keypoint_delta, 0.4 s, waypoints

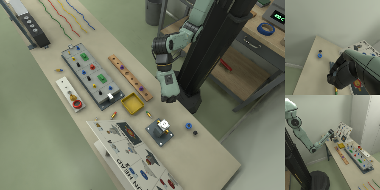R 157 682 349, 2 100 -6, 26 -7 -96, 0, tips 19 42 148, 22 68 150, 8 53 76, -13 51 68. Camera 799, 4 88 47, 100 -4 0

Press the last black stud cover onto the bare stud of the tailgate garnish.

R422502597498500502489500501t502516495i502484494m500500500r500500500
